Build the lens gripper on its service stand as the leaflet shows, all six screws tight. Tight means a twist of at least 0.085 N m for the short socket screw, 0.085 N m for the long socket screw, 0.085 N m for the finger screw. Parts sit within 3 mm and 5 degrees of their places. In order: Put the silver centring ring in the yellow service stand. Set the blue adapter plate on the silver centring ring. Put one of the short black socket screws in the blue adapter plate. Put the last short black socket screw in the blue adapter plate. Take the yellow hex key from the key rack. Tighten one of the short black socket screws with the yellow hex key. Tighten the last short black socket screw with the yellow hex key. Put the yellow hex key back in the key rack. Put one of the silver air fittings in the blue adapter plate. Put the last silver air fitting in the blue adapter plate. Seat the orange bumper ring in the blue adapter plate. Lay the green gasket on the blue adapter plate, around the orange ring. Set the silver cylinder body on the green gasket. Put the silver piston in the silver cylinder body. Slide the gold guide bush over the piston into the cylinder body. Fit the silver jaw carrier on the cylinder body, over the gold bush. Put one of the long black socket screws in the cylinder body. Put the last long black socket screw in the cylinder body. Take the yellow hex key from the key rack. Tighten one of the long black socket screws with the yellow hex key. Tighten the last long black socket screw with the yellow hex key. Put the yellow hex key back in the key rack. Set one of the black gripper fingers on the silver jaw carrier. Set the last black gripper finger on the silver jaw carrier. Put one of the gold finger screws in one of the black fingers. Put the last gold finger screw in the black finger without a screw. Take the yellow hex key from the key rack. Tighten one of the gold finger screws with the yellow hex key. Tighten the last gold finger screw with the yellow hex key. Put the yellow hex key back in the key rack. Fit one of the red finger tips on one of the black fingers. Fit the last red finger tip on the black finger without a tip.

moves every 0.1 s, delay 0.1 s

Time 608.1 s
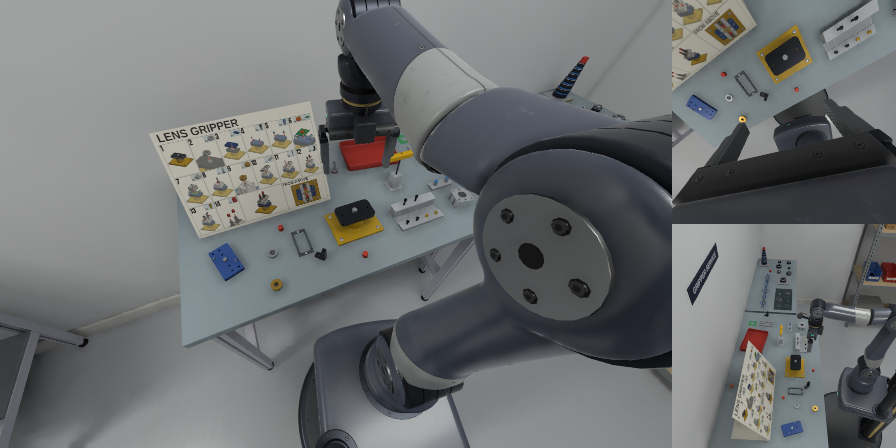C553 R514584350500600500599500515110e537525270 E491553

hold
E510503
E535510
E568519
E597527
E613532
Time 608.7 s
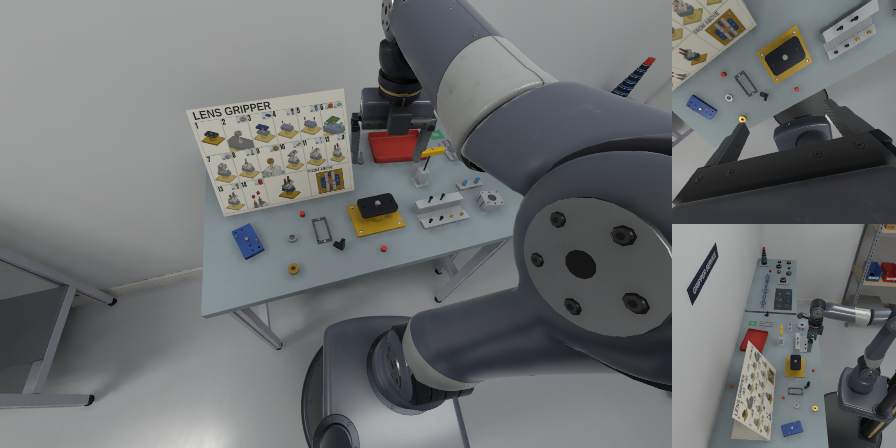C556 R534583347500600500600500497110e543524264 E501556

E610531
E588524
E554515
hold
hold
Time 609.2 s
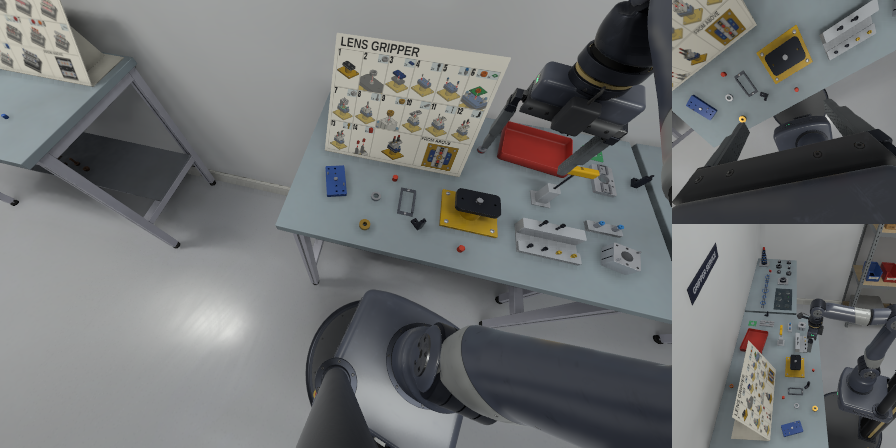C564 R583581323500600500587500451110e552522245 E529564

hold
hold
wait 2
B500499501
B502493504
B507482510
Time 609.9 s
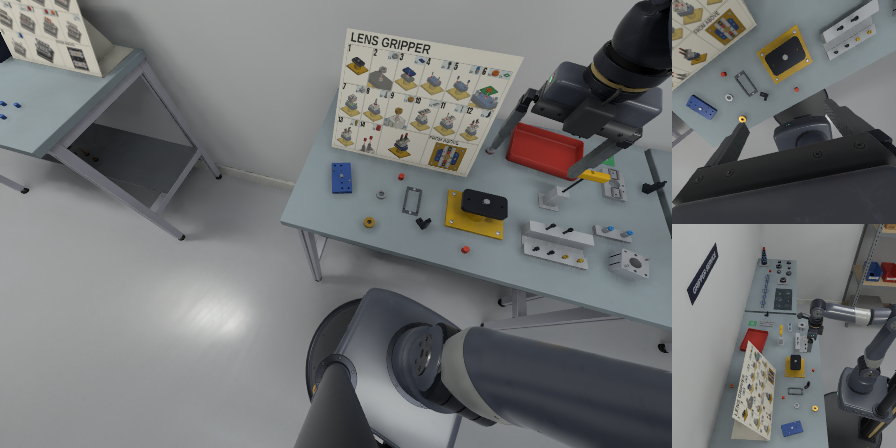C564 R584581321500600500586500450110e552522244 E530564

R503500499 B511470517
B515459523
B518451528
B520446531
B522443533
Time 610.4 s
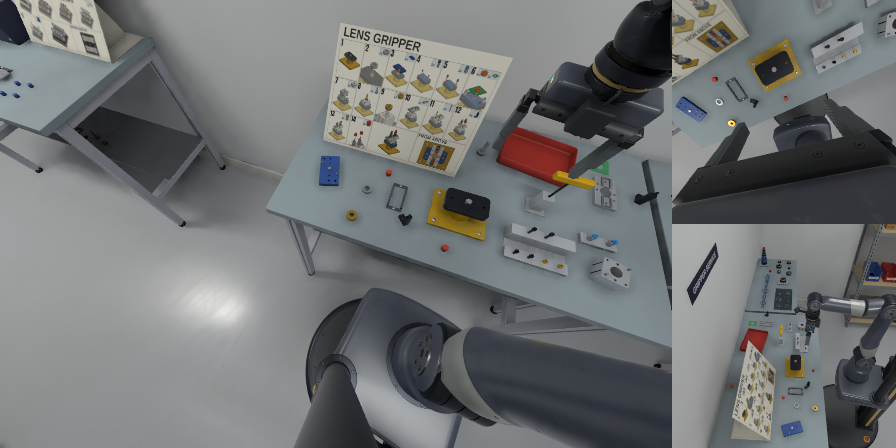C564 R585581321500600500586500450110e549522245 E530564

B522441534
R501500500 B521444532
B520447530
B517455526
B513464520
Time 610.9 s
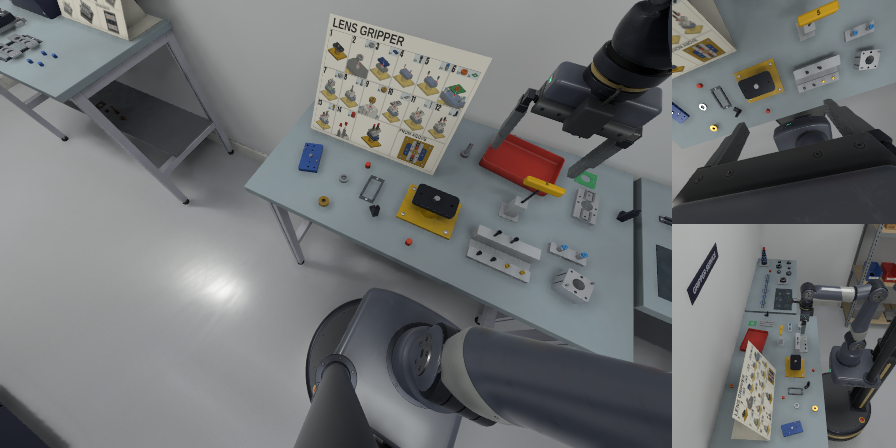C564 R584581321500600500586500450110e549522245 E530564

B509475514
B505487508
hold
hold
hold
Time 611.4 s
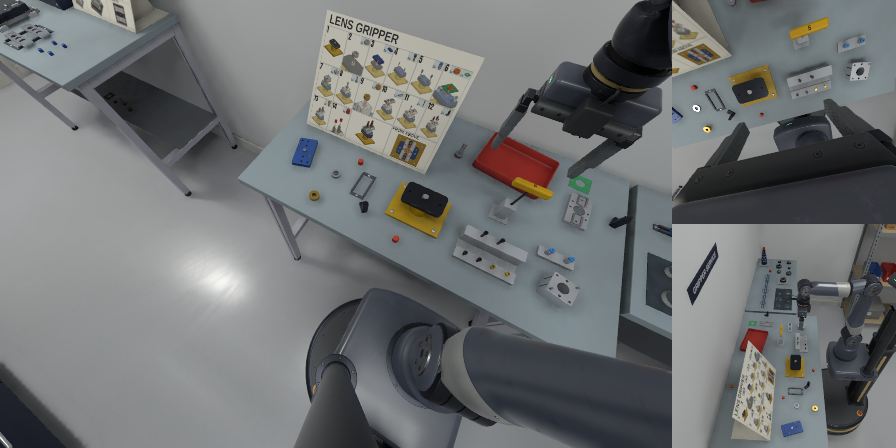C564 R584581321500600500586500450110e552522244 E530564

hold
R484511508500500500460
R468523518500500500460
R461528522500500500460
R461527521500500500460
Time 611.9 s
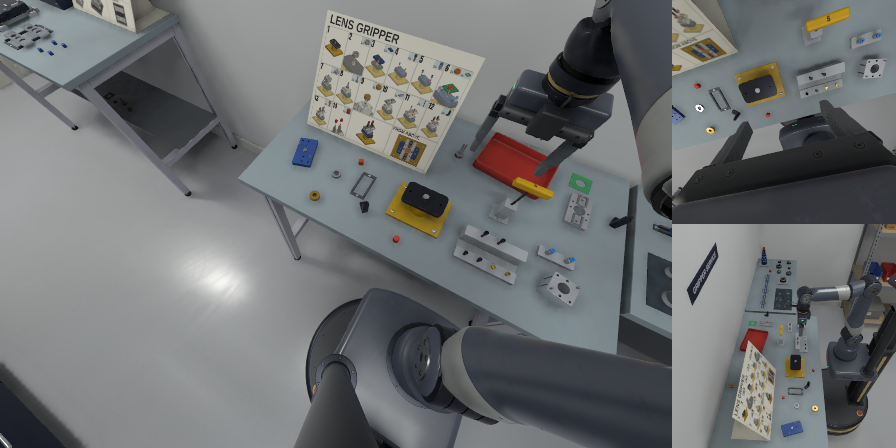C564 R576588326500600500586500450095e553522246 E530564

R460527521500500500460
R461527521501500501461
R461527522501500501500
R462527522
R461527521
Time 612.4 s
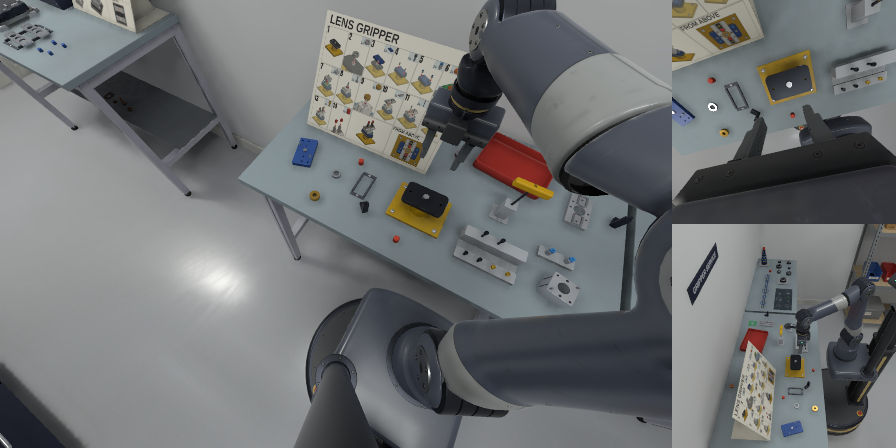C564 R554603338500600500586499450050e553523256 E530564

R461527521
R461527522
R461527522
R462527521
R462527521
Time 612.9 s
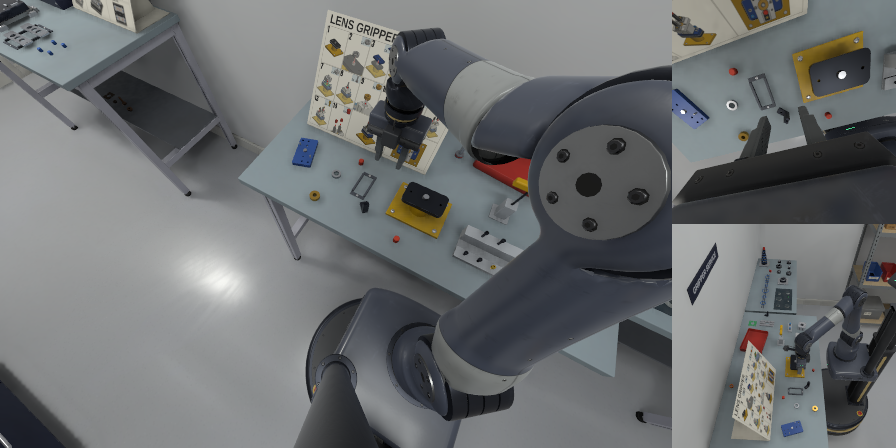C564 R533618350500600499586499450042e547527272 E530564

R461527522
R461528522
R463529521
R465530519
R470533517
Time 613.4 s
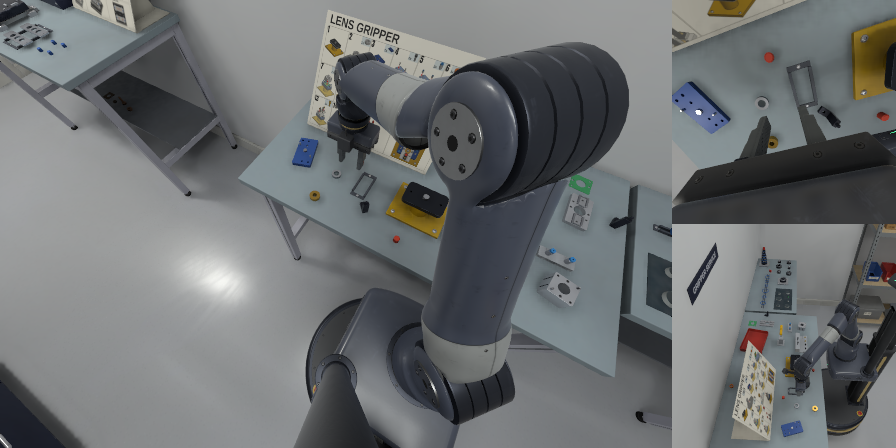C564 R512633362500600499586499450042e537536290 E530564

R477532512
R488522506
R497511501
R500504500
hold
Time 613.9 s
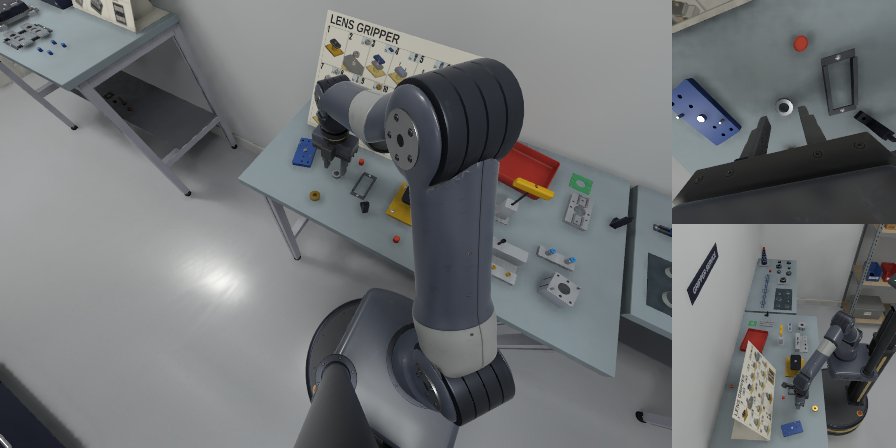C564 R504645367500600500586500450042e530544299 E530564

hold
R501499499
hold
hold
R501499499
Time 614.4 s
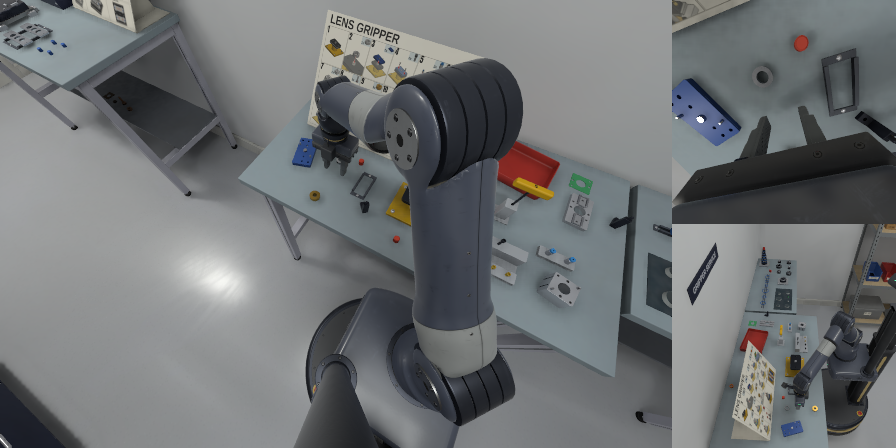C564 R504646367500600500586500450042e530544299 E530564

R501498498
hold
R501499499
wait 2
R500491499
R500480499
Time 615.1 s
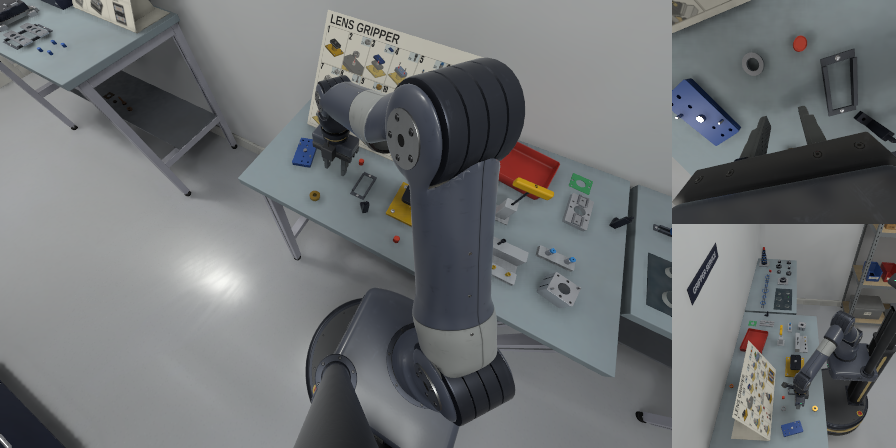C564 R504645367500600500586500450042e530544299 E530564

R500469499
R501464500
R501468499
R501478499
R500489499
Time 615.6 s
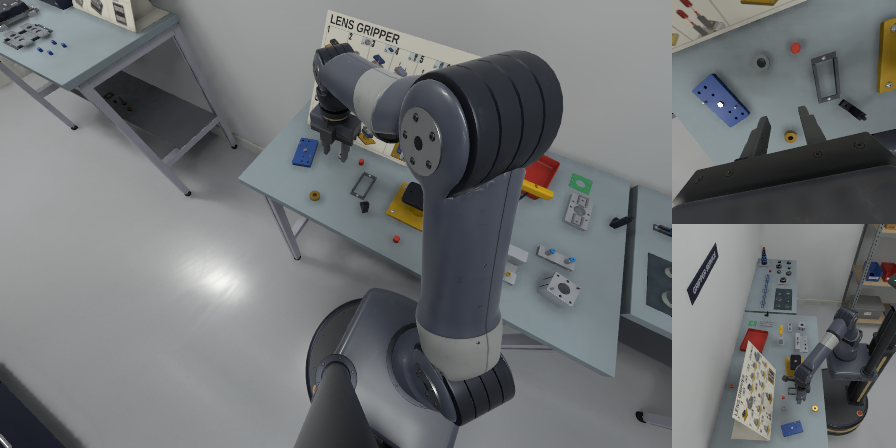C564 R504629366500600500586500450042e532540294 E530564

hold
hold
hold
R505509514
R509518528
R511523534
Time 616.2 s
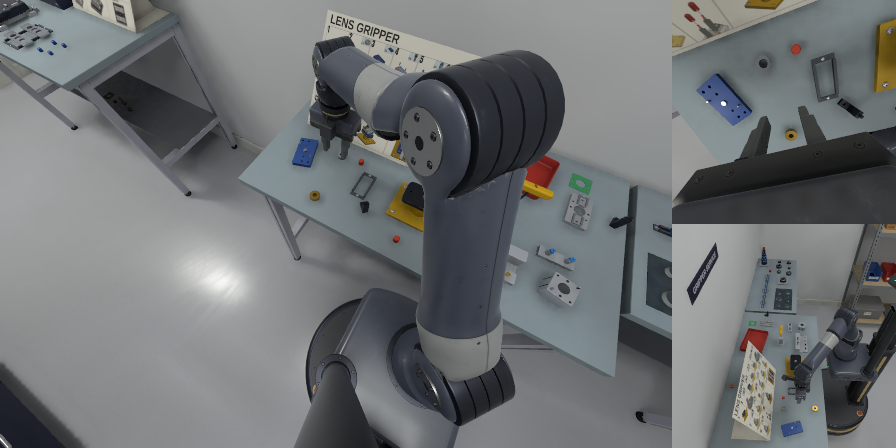C564 R504629369500600500586500450042e532541296 E530564

R511523532
R509524526
R506524519
R504518510
R502511502
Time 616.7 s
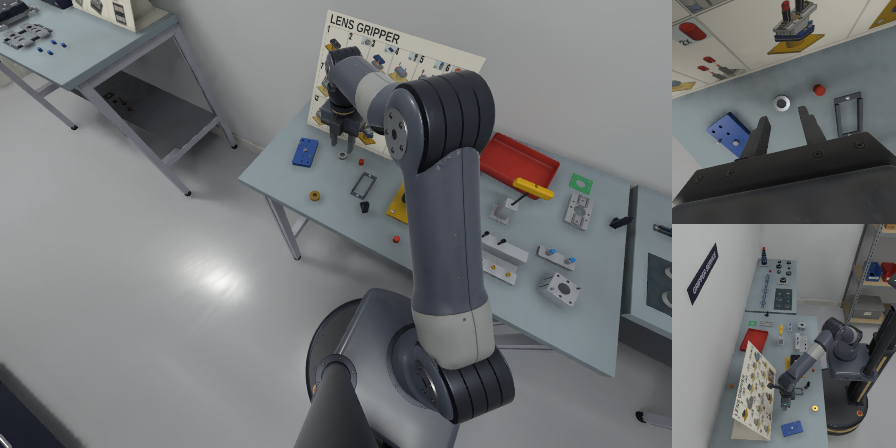C564 R509642385500600499586500450042e532553310 E530564

hold
hold
R500499499
hold
R500501499
R500507499
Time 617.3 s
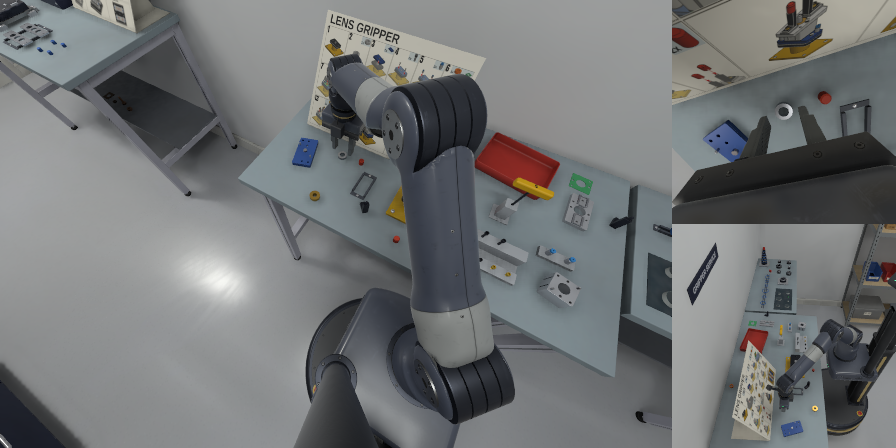C564 R509646385500600500586500450042e532555311 E530564

R500514499
R500514499
R500511499
hold
R500501499
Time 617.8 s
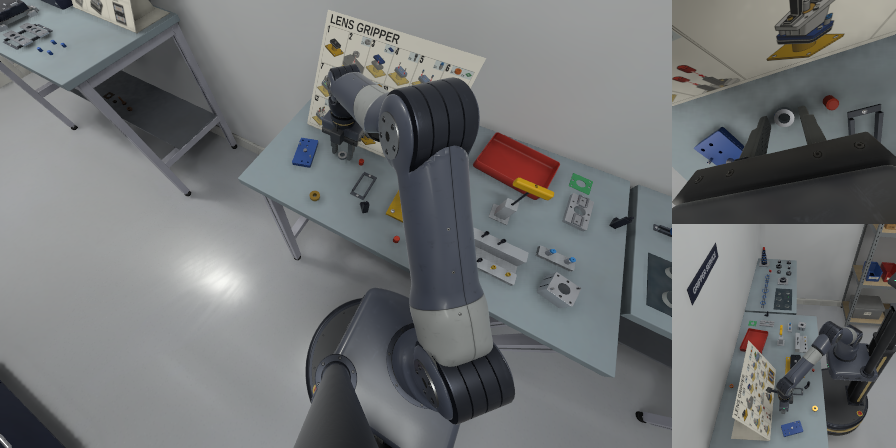C564 R509652385500600500586500450042e531557312 E530564

hold
hold
R501499499500500500493
hold
R501499499500500500493
R500499499501500500493
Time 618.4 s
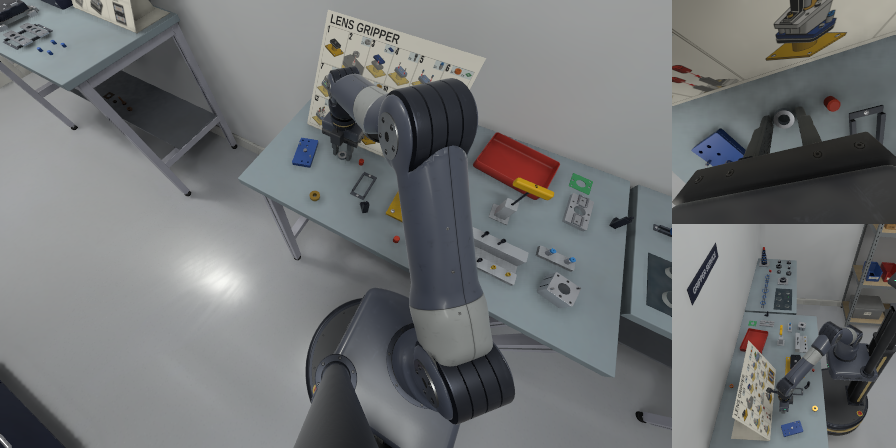C564 R509652385500600500586500450031e531557313 E530564

R500499499501500500493
R500499499500500500493
hold
R501499499500500500493
R501494499500500500504
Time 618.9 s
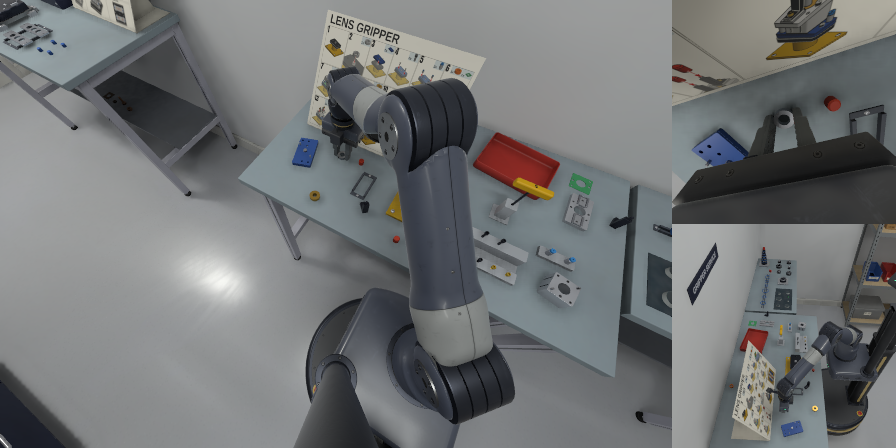C564 R509652385500600500586500450027e531557313 E530564

R500485499
R506475494
R516469484
R527469475
R533476469
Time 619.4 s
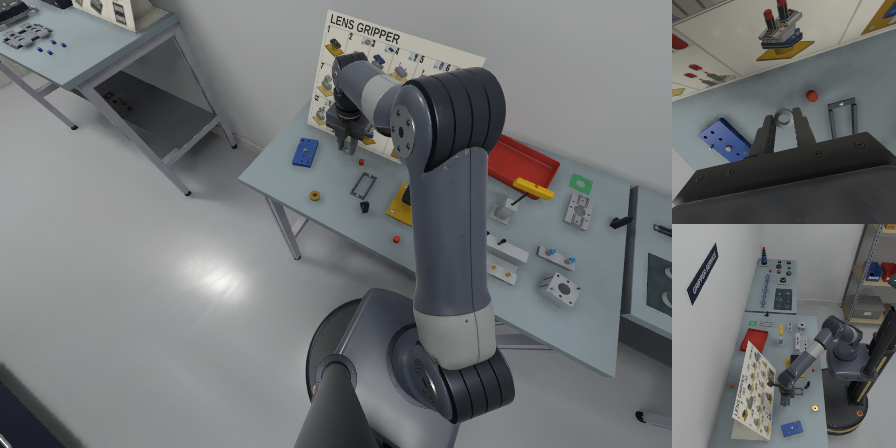C564 R514641381500600500586500450027e533551308 E530564

R537482466
R537486464
R537487465
R538488465
R539488464
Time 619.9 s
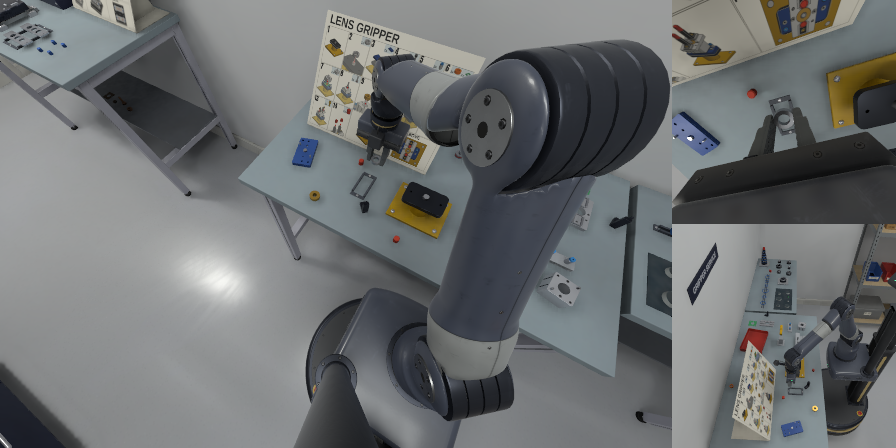C564 R533633363500600500586500450027e544536291 E530564

R538488465
R538488465
R538490464
R536496466
R532505471
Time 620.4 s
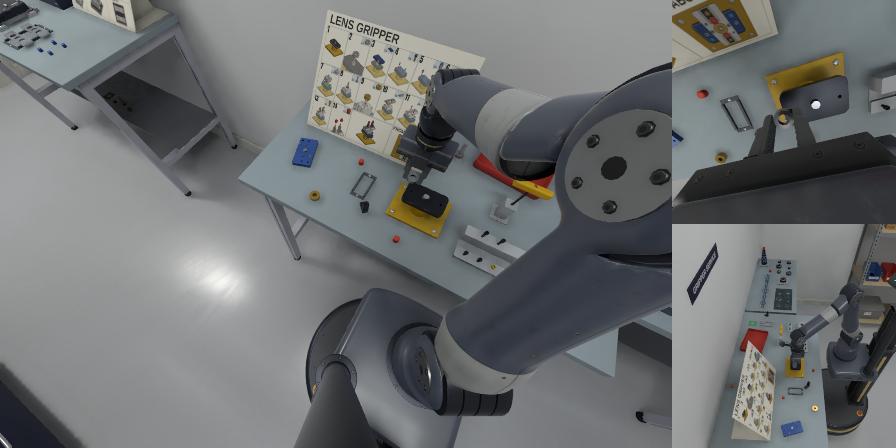C564 R554628344500600501586501450027e552527273 E530564

R523511479
R510512490
R502509498
R500506500
hold
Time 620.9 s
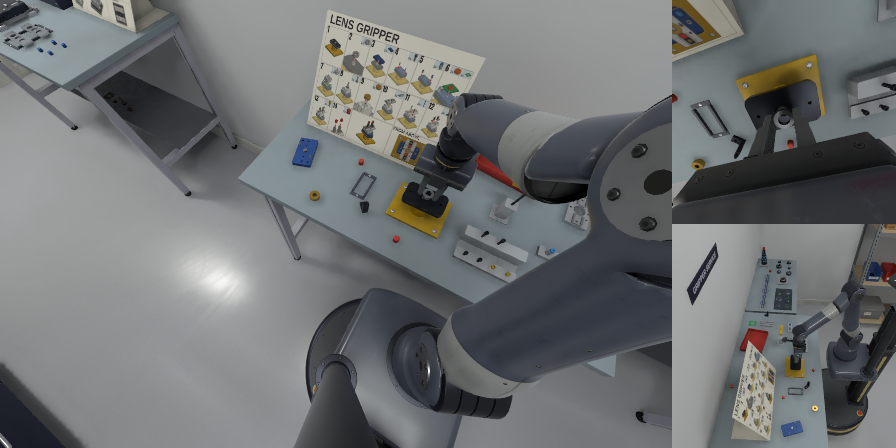C564 R561633337500600500586500450027e554525269 E530564

hold
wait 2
R501501500
R501503500
R501505500
R501505500
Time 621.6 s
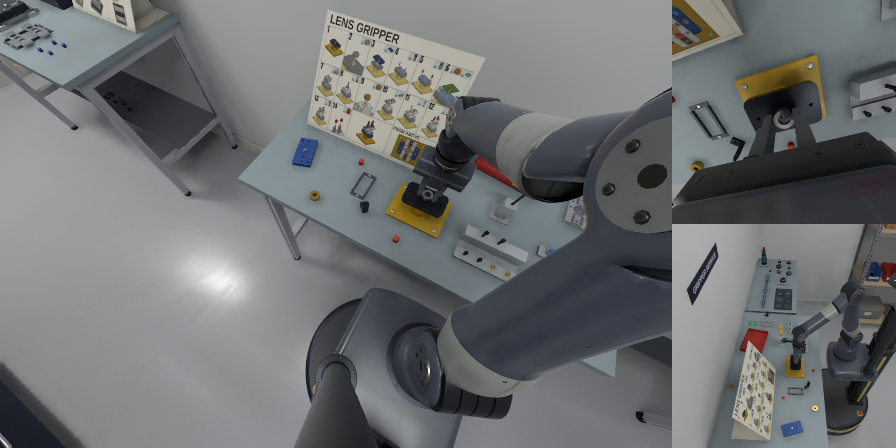C564 R561634337500600500586500450027e555526270 E530564

R501505500
R501505500
R501505500
R501503500
hold
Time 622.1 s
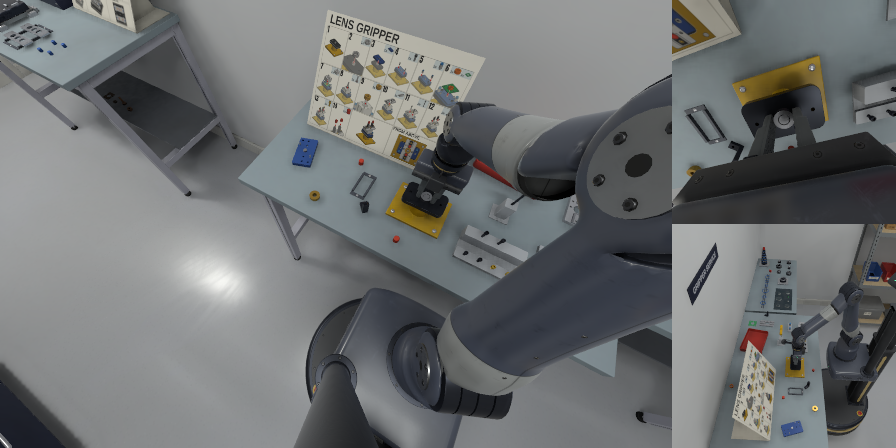C564 R562637338500600500586500450027e555526272 E530564

hold
R501500499501500500510
R501500499501500500508
R500500499500500500500
R500500499
hold
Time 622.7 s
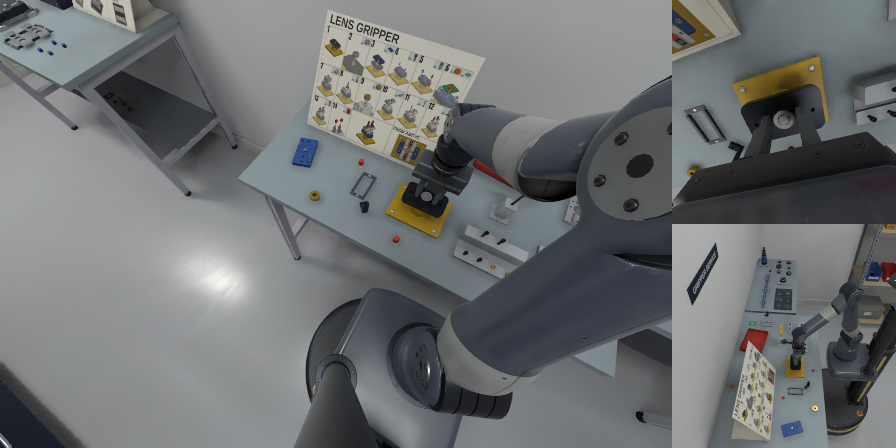C564 R562637338500600501586500450035e555526272 E530564

hold
R500490499500500500537
R498481501
R485478509500498500500
R470482518500496500500
R461490524500496500500
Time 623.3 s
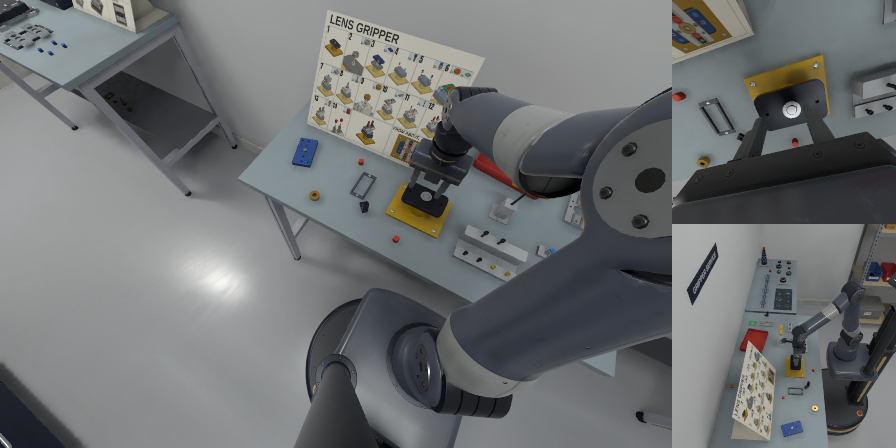C564 R557630341500600501587500451059e554526270 E530564

R457497526500496500500
R456502527500495500500
R456504526500495501500
R456505526501495501500
R457504526501495501500
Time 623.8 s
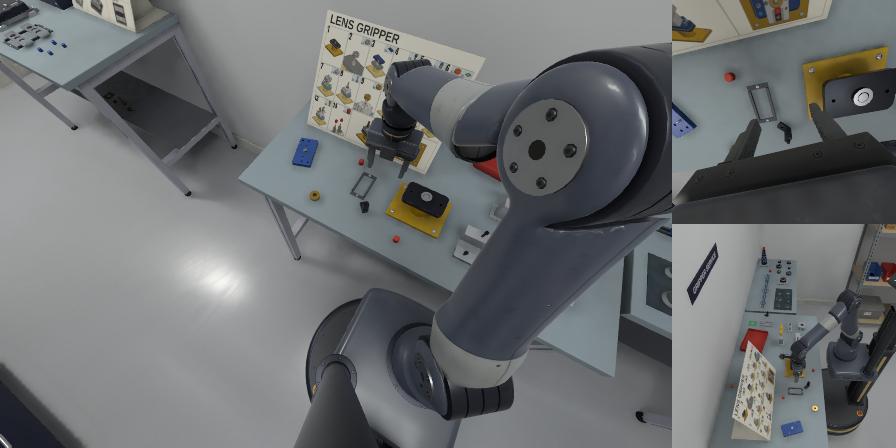C564 R533629355500600500591500459072e546530281 E530564

R457504526500495500500
R457504526500495500500
R456505526501495501500
R457504526501495501500
R457504526500495501500
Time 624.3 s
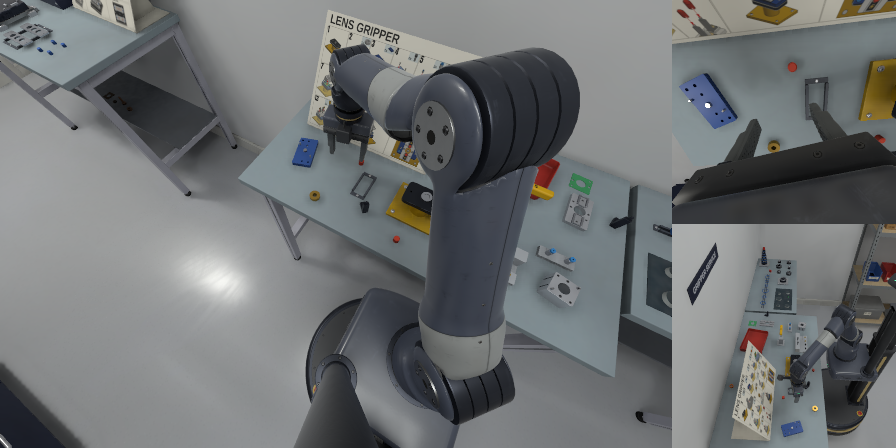C564 R509632370500600500595500468072e535539295 E530564

R456505526500495500500
R457506526501495500500
R458508525501496501500
R464514522501496501500
R471520517500496500500
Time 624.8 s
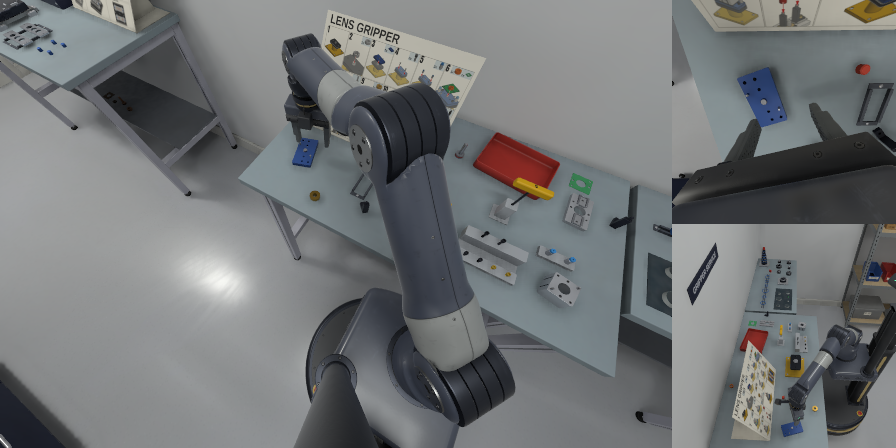C564 R486636384500600500597500476072e522556308 E530564

R483517509
R496510503501500501500
hold
R501500499
hold
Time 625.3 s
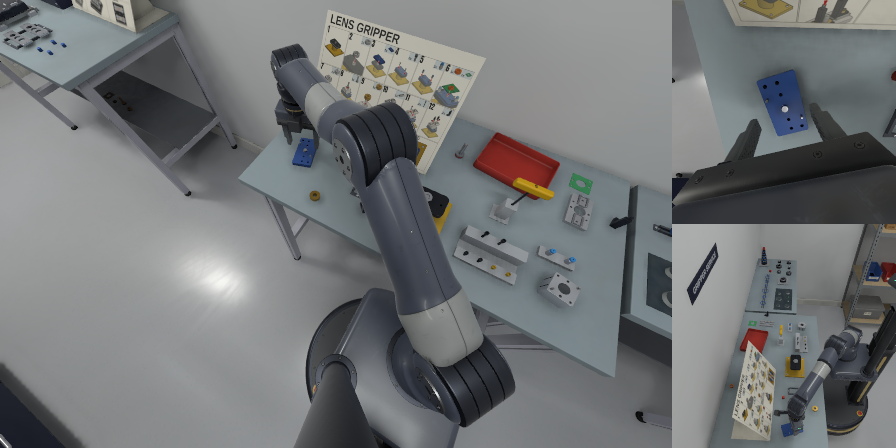C564 R480642388500600501598500479072e517566313 E530564

hold
R502510500
R503521500
R502523500
R501517499
R501509499
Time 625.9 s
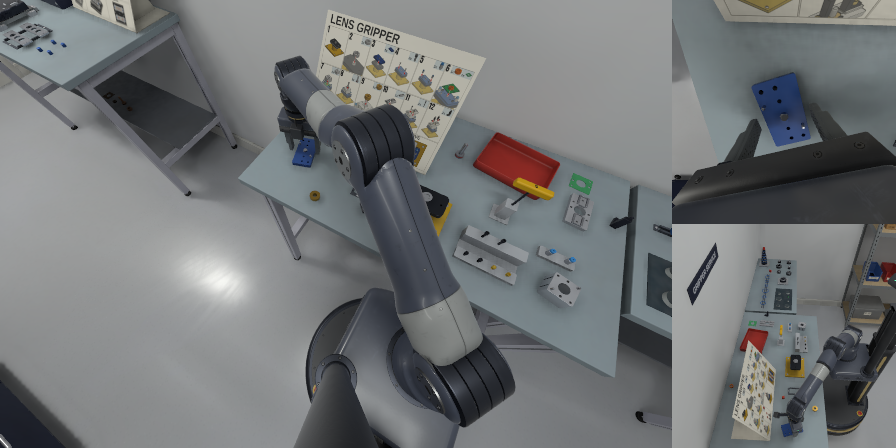C564 R480649388500600501598500479072e516569315 E530564

hold
hold
hold
R501499499500500500460
R501499499500500500460
R500499499500500500460
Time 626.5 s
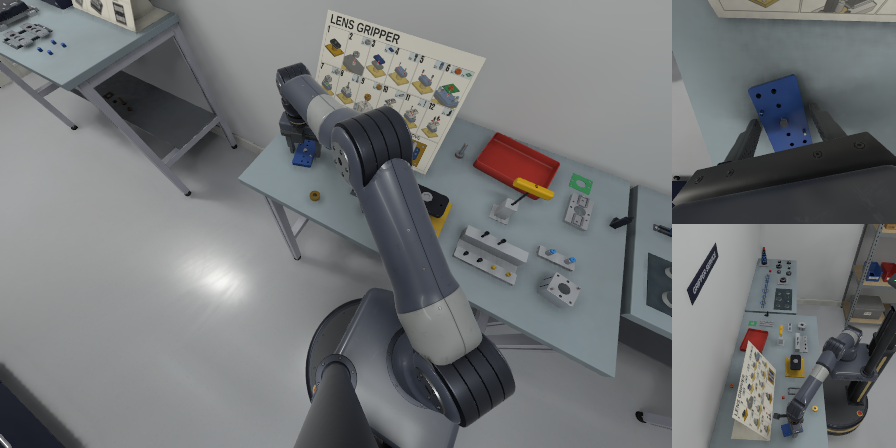C564 R480652388500600501598500479070e516569315 E530564

R500499499500500500460
R500499499500500500490
R500499499500500500490
R500494499500500500490
R501484499
R508474495500496500500
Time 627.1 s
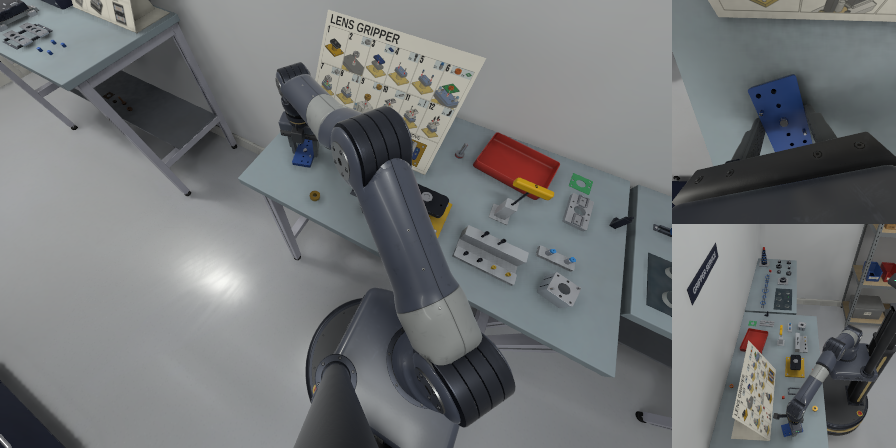C564 R480651388500600500598500479058e516569315 E530564

R520469487500489500500
R531470480500484500500
R539477475500482500500
R543485472500481500500
R545488471500481500500
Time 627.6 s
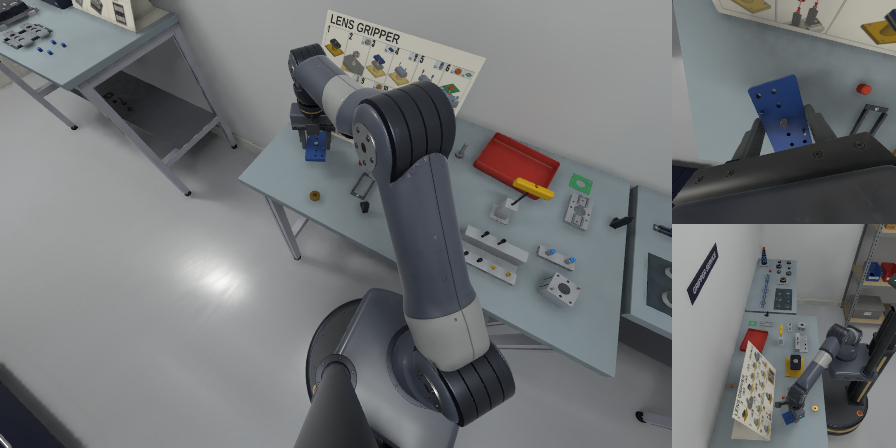C564 R492638381500600501600500500058e525553307 E530564

R545489472499481499500
R545490472499481499500
R544491472500481499500
R544490471500481499500
R545490471500481500500
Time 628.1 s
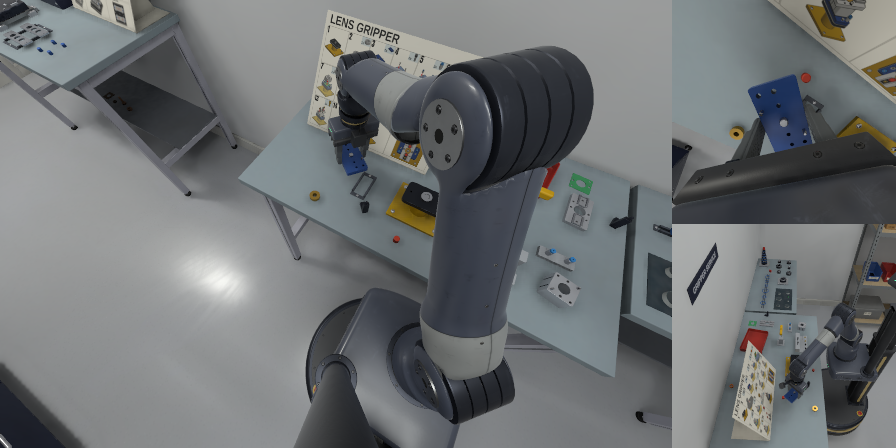C564 R517633366500600501593500536058e538537292 E530564

R545490472499481500500
R545490472499481499500
R545490472500481499500
R545491472500481499500
R545493472500481499500
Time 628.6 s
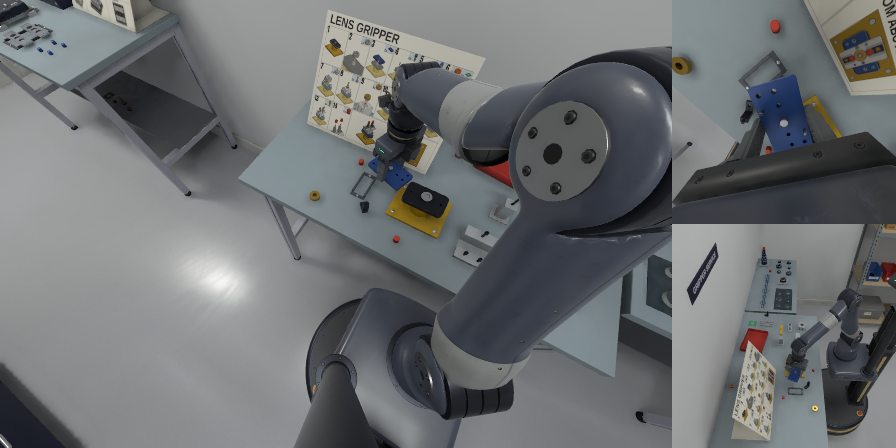C564 R541628350500600501574500567058e549528277 E530564

R543498473500482500500
R537507477499485500500
R527512484499489499500
R512512493500495499500
R502508498
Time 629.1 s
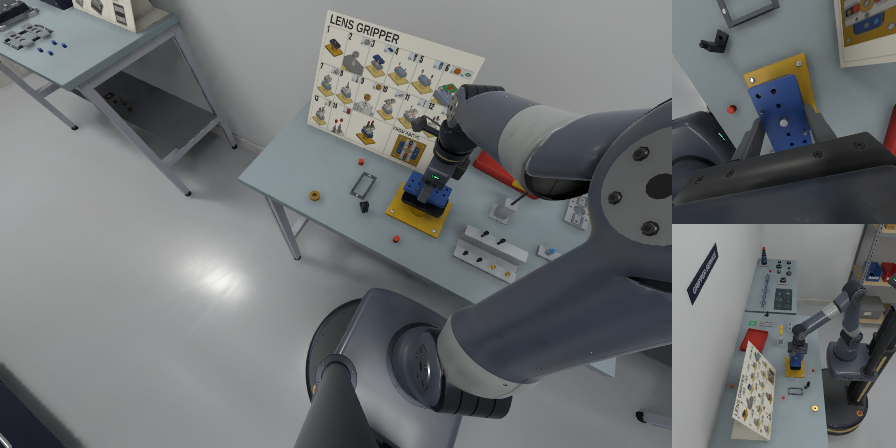C564 R561630338500600500551500586058e554525268 E530564

R500505499500500500500
R501503499
hold
R500499500
hold
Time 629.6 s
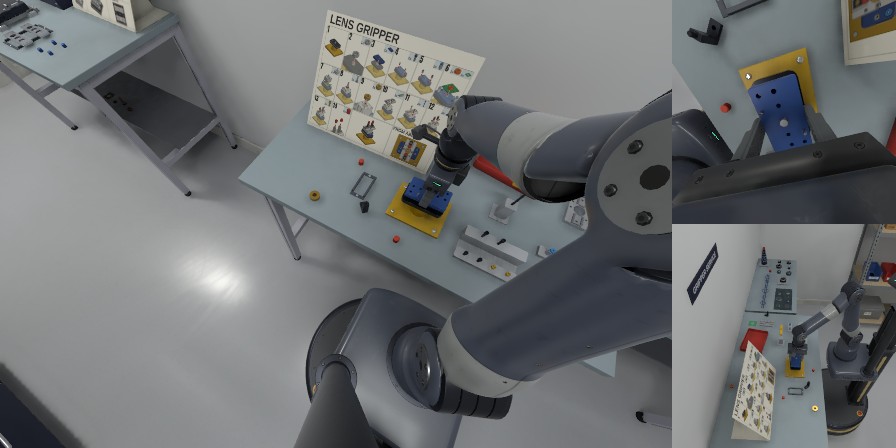C564 R562633337500600500550500586058e555526269 E530564

hold
hold
R501500499
R500502499
R500504499500500499500
R500505500499500499500
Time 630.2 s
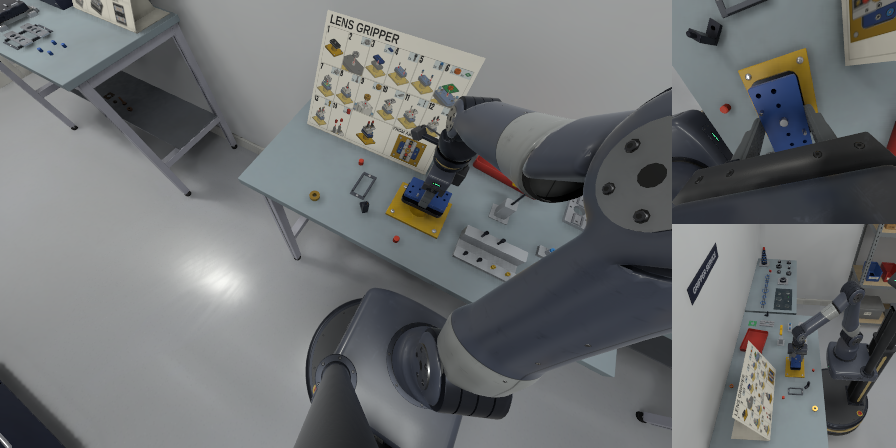C564 R562634338500600500550500586058e555526270 E530564

R500505500
R500505500
R499504499500500499500
R499503499
R500499499500500500500
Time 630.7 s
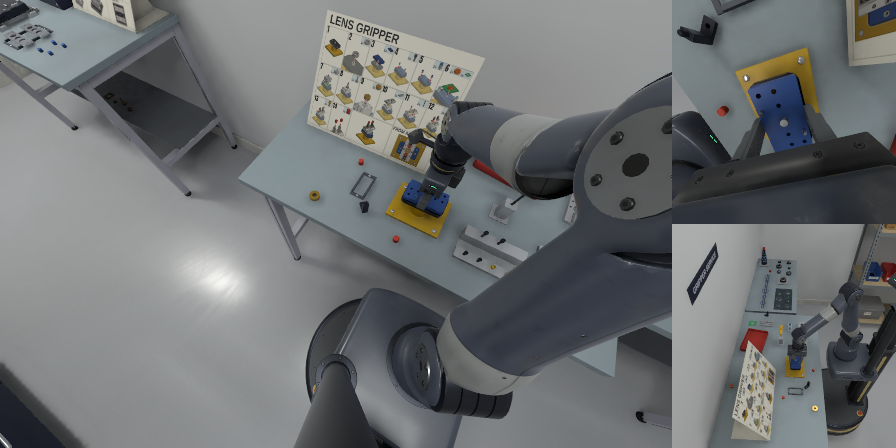C564 R561637338501600499551500586058e554526272 E530564

hold
hold
hold
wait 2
R500499500500500500510
R500499500500500500507
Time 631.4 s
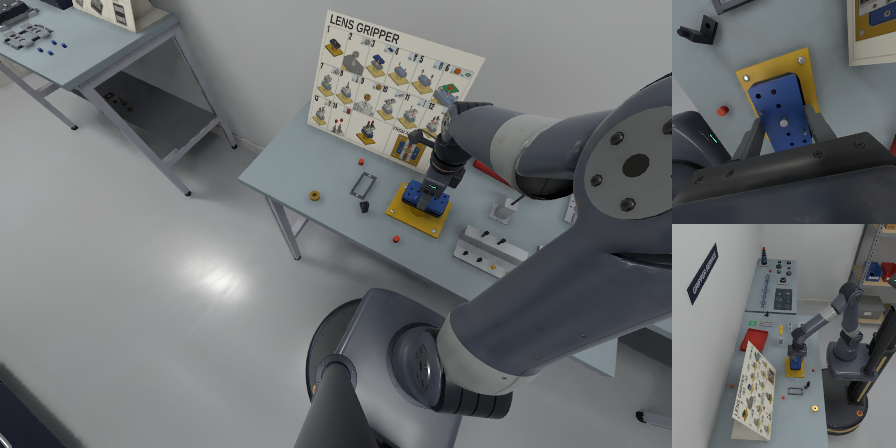C564 R561637338501600499551500586058e555526272 E530564

hold
hold
R500498499
R500493499
R500488499
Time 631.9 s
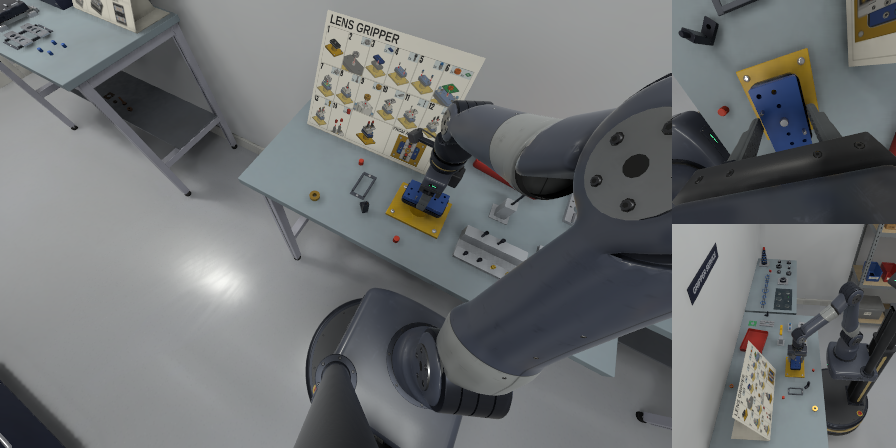C564 R561636338501600499551500586065e554526272 E530564

R501486499
R501488499
hold
R500498500
hold
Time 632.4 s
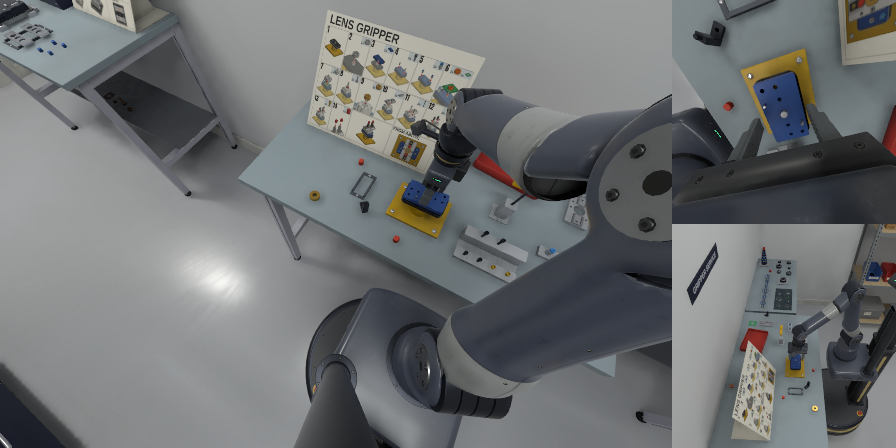C564 R561631338501600499551500586065e554525269 E530564

hold
R500490499500500500460
R502481497
R512483483
R524491467
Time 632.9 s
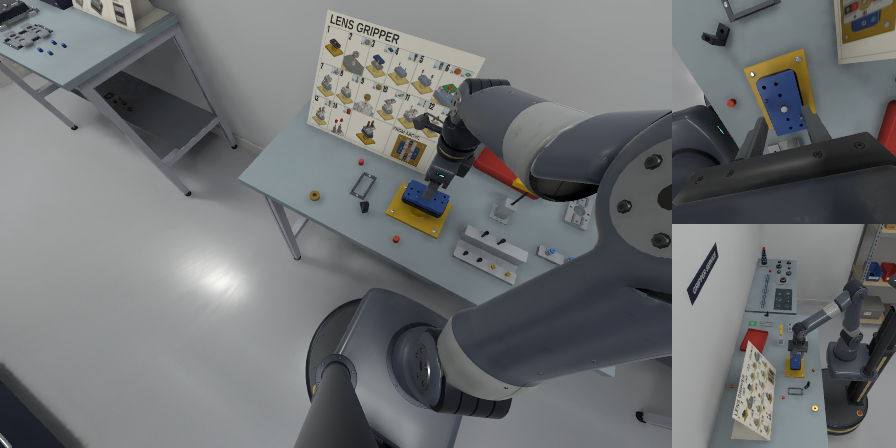C564 R562626337502600499550500586046e554525266 E530564

R530502457
R532512455
R532518456500500501500
R530521457
R525525463
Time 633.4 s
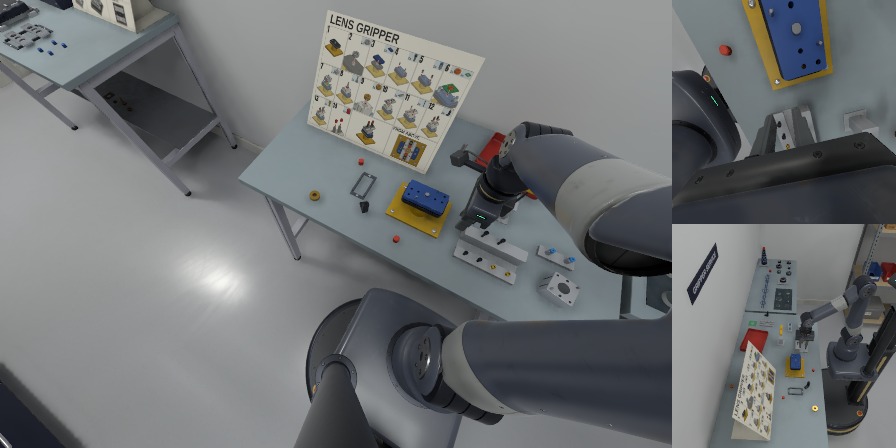C564 R578631314500600500551500586025e555522252 E530564

R520528471
R512521484
R504512494
R500505499
hold
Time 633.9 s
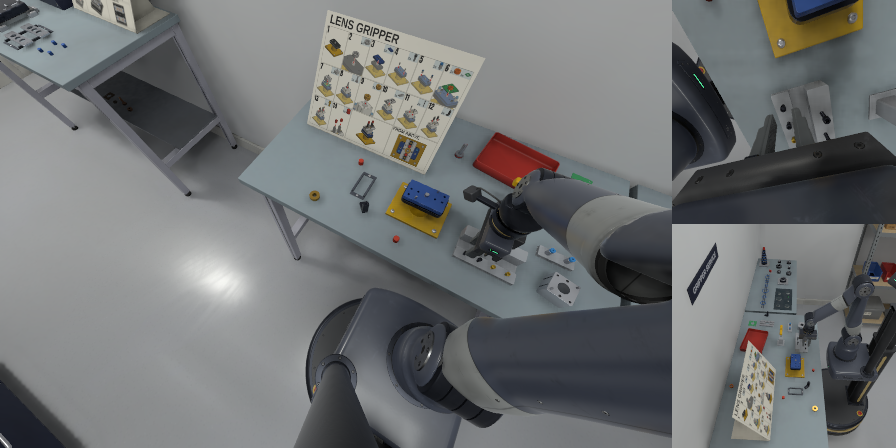C564 R585641304500600500551500586025e557522253 E530564

R501500500
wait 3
R500500500
hold
R500500500
hold
hold
R499509500
R499517499
R499517499
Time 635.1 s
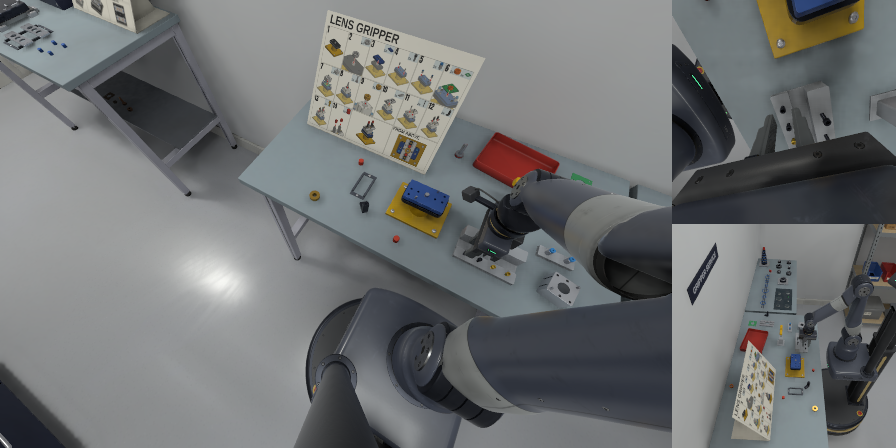C564 R585643304500600500551500586025e558523254 E530564

R500512499500501500500
R500506499
hold
hold
R500500500500500500493
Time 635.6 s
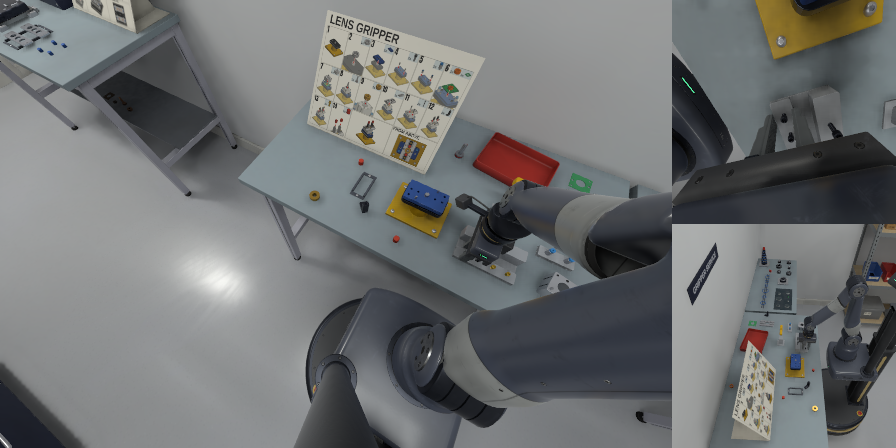C564 R584648304500600499551500586025e560523259 E530564

hold
R500500499500500500493
R500499499500500500493
R500499500500500500495
R501500500500500500496
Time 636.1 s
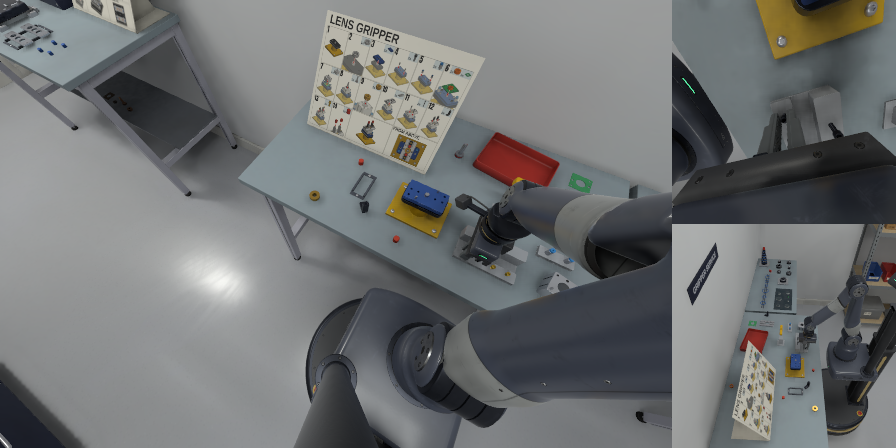C564 R584648304500600499551500586010e560523259 E530564

hold
hold
R500498500500500500497
R500490500
R499480501500501500500
